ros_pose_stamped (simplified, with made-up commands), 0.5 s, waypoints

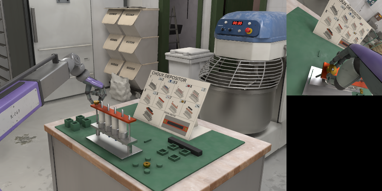R 718 370 1100, -2 0 -100, 95 -31 -1, 22, tips 16 29 121, 24 66 123, 6 66 122, -8 29 71, -16 30 61. Base. Camera -36 -784 1550, 65 70 -30, 74 -68 0
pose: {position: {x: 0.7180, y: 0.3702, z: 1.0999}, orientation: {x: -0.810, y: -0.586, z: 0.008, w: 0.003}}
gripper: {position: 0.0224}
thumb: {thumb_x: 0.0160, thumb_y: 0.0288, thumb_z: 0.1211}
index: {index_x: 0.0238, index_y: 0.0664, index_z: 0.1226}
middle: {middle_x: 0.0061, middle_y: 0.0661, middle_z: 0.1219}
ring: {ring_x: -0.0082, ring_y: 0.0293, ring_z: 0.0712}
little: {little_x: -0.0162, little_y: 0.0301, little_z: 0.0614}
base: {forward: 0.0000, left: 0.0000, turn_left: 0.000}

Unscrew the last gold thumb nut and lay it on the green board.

pose: {position: {x: 0.7183, y: 0.3705, z: 1.1006}, orientation: {x: -0.357, y: -0.934, z: 0.001, w: 0.002}}
gripper: {position: 0.0075}
thumb: {thumb_x: 0.0163, thumb_y: 0.0420, thumb_z: 0.1169}
index: {index_x: 0.0226, index_y: 0.0590, index_z: 0.1208}
middle: {middle_x: 0.0060, middle_y: 0.0604, middle_z: 0.1198}
ring: {ring_x: -0.0081, ring_y: 0.0280, ring_z: 0.0650}
little: {little_x: -0.0165, little_y: 0.0304, little_z: 0.0576}
base: {forward: 0.0000, left: -0.0002, turn_left: 0.000}
